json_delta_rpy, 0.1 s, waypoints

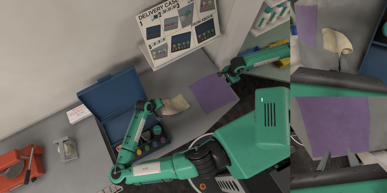R 436 -190 82, 0 14 -99, 100 0 0, 46. L 471 250 106, 2 -55 -84, 0 84 -55, 4. Base. Camera 55 383 1365, 39 -5 -92, -43 -89 -14

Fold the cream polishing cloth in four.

{"right": {"position": {"x": 0.1, "y": -0.6, "z": -0.2}, "rotation": {"roll": 0.0, "pitch": -0.7, "yaw": 0.0}}, "left": {"position": {"x": 1.3, "y": 18.6, "z": -1.3}, "rotation": {"roll": 1.0, "pitch": 0.1, "yaw": 0.1}, "grip": 0.06}, "base": {"forward": -0.1, "left": -0.9, "turn_left": 0.0}}
